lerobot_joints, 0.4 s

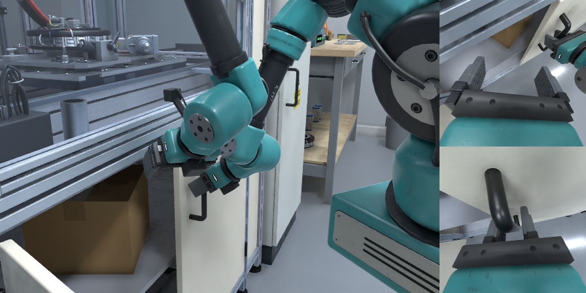R joints -32 82 91 15 -38 -26, 636 201 215, 67 45 -59, 56 -83 0, 30. L joints 12 45 144 9 -64 149, 474 330 343, 76 9 -64, 2 -99 -11, 94. Camera -223 601 607, 84 -45 -29, -47 -88 0
{"right_j1.pos": -31.6, "right_j2.pos": 82.4, "right_j3.pos": 90.9, "right_j4.pos": 15.3, "right_j5.pos": -38.2, "right_j6.pos": -26.4, "right_grip.pos": 32, "left_j1.pos": 11.6, "left_j2.pos": 44.8, "left_j3.pos": 144.0, "left_j4.pos": 9.1, "left_j5.pos": -63.7, "left_j6.pos": 148.9, "left_grip.pos": 100}

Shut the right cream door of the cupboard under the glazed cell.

{"right_j1.pos": -31.3, "right_j2.pos": 81.4, "right_j3.pos": 93.8, "right_j4.pos": 14.6, "right_j5.pos": -40.1, "right_j6.pos": -25.6, "right_grip.pos": 45, "left_j1.pos": 11.6, "left_j2.pos": 44.8, "left_j3.pos": 144.0, "left_j4.pos": 9.1, "left_j5.pos": -63.7, "left_j6.pos": 148.9, "left_grip.pos": 100}
